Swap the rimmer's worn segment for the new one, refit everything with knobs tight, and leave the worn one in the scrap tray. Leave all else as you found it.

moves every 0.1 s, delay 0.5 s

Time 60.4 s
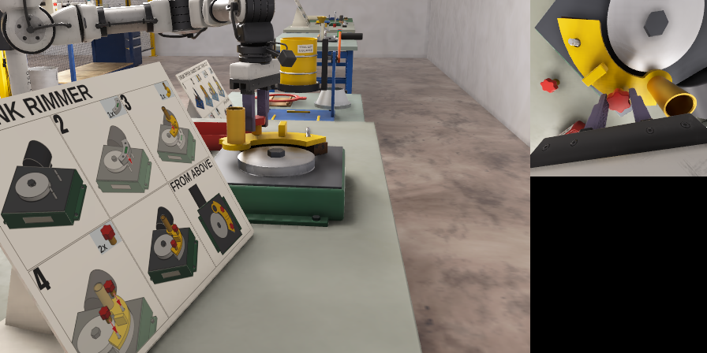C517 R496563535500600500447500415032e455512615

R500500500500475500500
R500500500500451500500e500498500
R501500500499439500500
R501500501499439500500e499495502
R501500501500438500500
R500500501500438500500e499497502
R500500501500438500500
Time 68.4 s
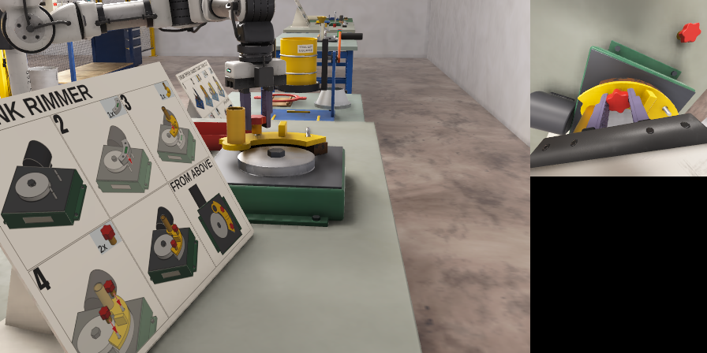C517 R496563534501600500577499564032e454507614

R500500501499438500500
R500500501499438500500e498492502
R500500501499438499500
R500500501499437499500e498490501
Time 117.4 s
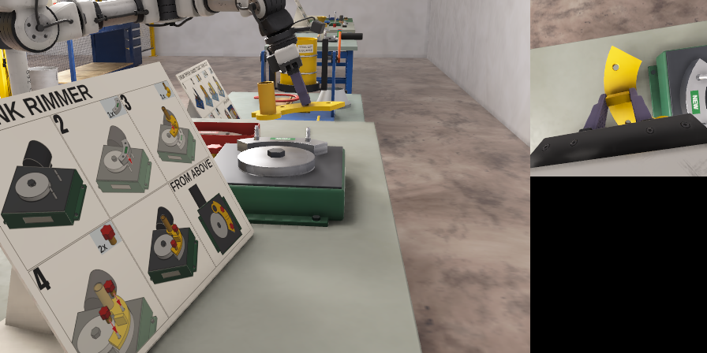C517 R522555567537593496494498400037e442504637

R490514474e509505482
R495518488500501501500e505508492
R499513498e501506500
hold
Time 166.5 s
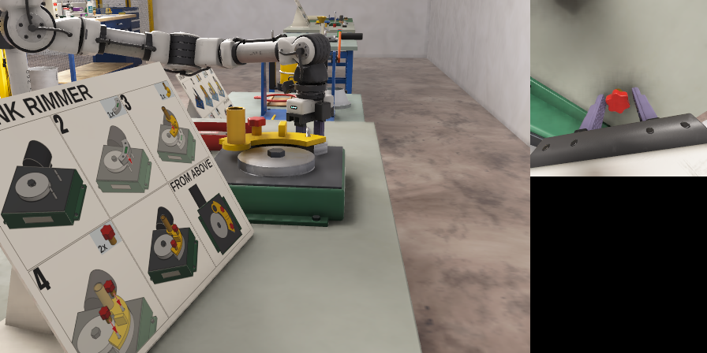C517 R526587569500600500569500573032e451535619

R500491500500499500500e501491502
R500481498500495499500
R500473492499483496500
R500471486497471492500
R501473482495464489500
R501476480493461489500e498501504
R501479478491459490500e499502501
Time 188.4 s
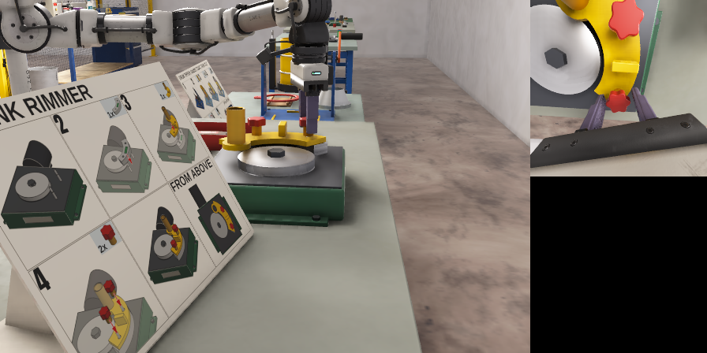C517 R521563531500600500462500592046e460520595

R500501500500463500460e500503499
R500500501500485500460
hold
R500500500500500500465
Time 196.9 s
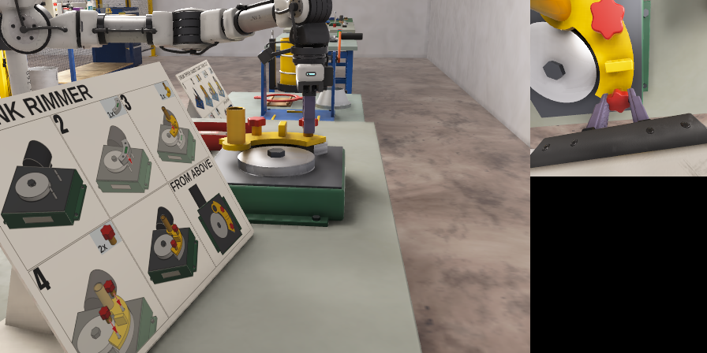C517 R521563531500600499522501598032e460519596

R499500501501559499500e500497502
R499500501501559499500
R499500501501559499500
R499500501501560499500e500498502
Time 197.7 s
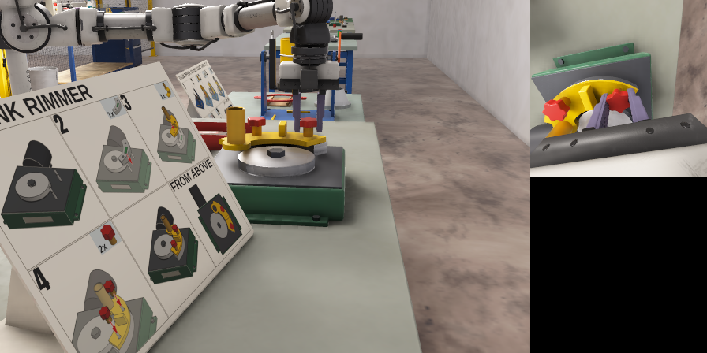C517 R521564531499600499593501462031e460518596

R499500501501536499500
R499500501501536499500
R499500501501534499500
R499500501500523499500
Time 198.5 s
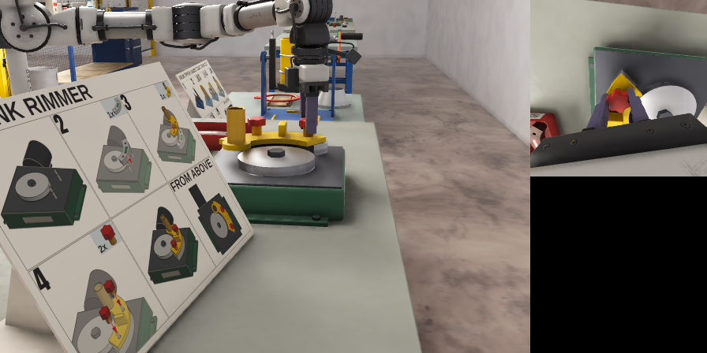C517 R521564531500600500507500400032e459517596

R500500500500500500500
hold
hold
hold
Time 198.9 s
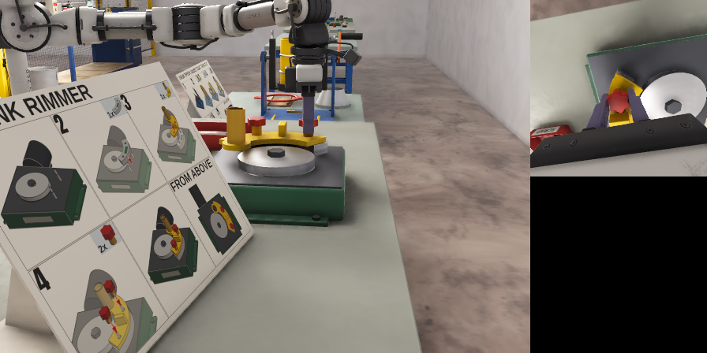C517 R521564531500600500494500400032e459517596

R500500500500500500516
hold
hold
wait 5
R499491500501502500500
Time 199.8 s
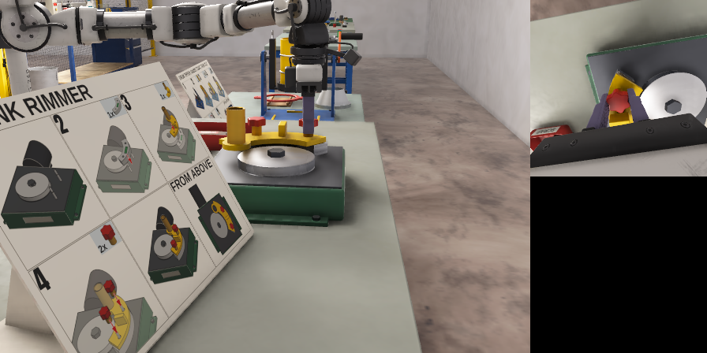C517 R521564531501600500494500400044e459517596

R498481501
R495469501499498497500
R491464502497492494504
R485465503494487488500e493488534
R479469503491483484507e489491544
R473472505488478483500
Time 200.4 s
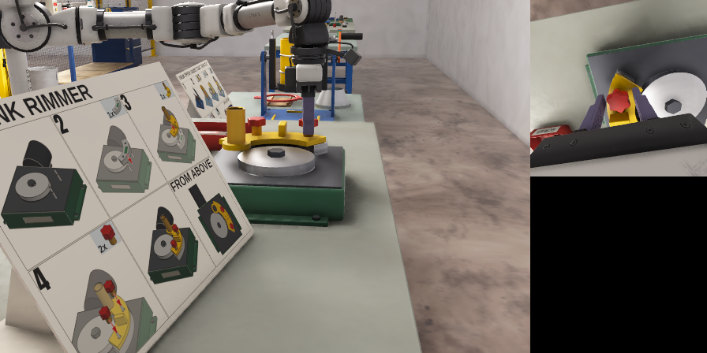C517 R521561531501600500493501400048e459515596

R469472506487474485506
R461470508486469492500
R454468509486465500505e488494526
R449468510487463507500e491487516
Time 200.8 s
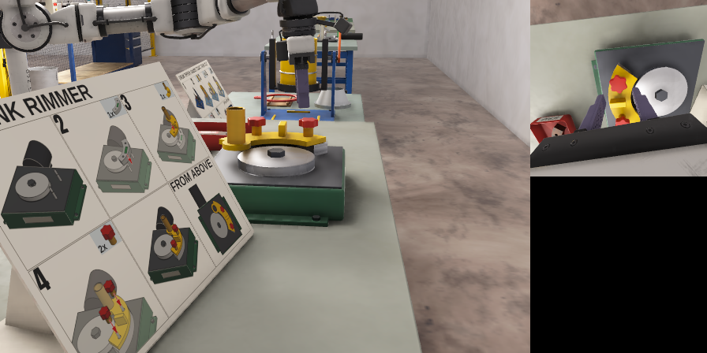C517 R515546532517598494509493401055e457510608

R448469511489463511503e488472516
R449472511491467510500e486466515
R453474511492472507500e480459518
R463480508494481504500e483470515
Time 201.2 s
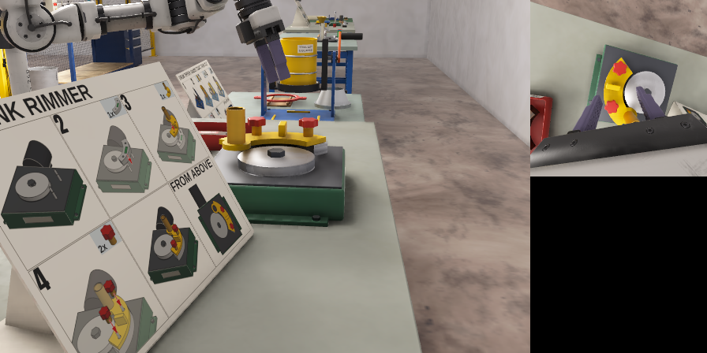C517 R503536535534593488540474412065e451509623

R476486505496489502500e488482510
R488493502498495502500
hold
hold
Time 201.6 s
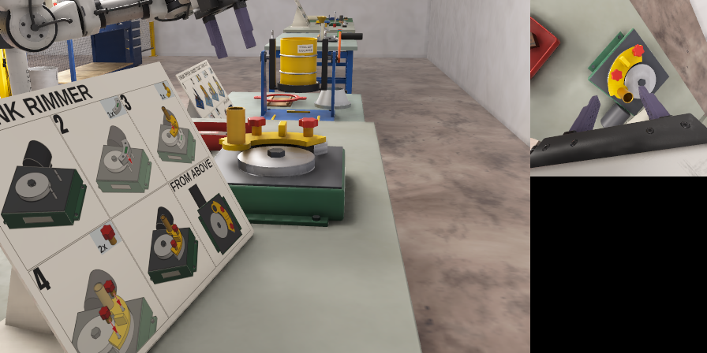C517 R482524539529595489578469446069e445497630

hold
hold
hold
hold
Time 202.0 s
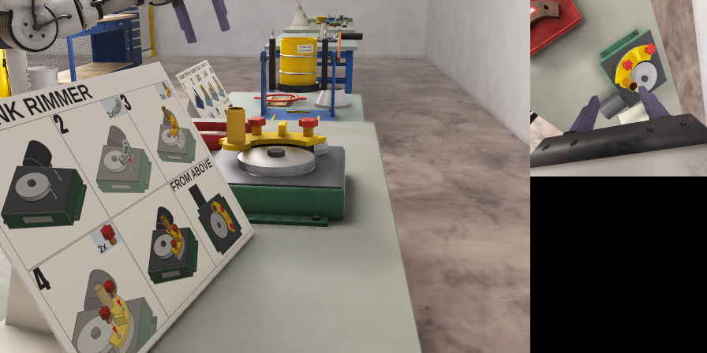C517 R473519541529595488586469460069e442492633

hold
hold
hold
hold
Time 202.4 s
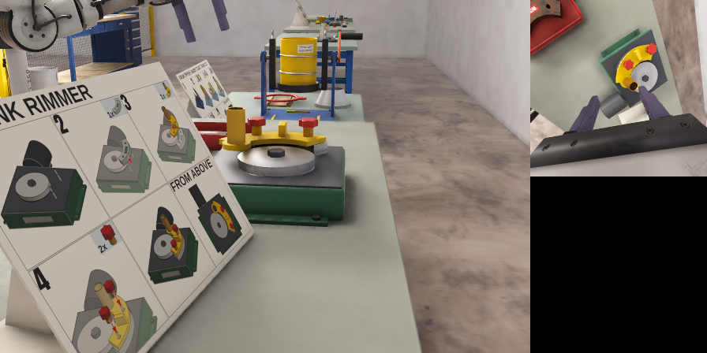C517 R473519541528595488586469460069e442492633

hold
hold
hold
hold
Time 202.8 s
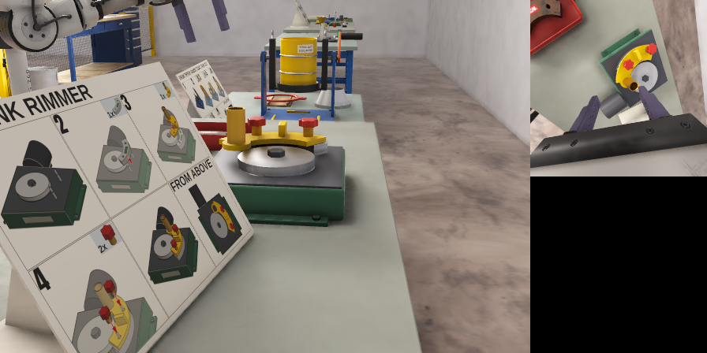C517 R473519541528595488586469460069e442492633

done
